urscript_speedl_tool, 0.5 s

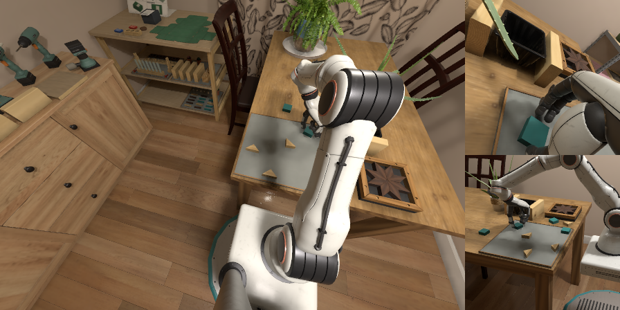R 403 627 539, 0 100 0, 80 0 -60, 54, tips 21 29 176, 34 104 178, 8 104 178, -14 57 94, -30 56 84. Base. Camera 668, 0 85 52, 100 0 0

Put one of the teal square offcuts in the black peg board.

speedl(in_tool([0.000, -0.001, 0.016, 0.00, 0.00, 0.00]), a=5)
rq_move(165)
set_thumb([0.000, 0.008, 0.000])
set_index([0.000, -0.008, 0.000])
set_middle([0.000, -0.010, 0.000])
set_ring([0.000, 0.000, 0.000])
set_little([0.000, 0.000, 0.000])
set_base([0.000, 0.000, 0.000])
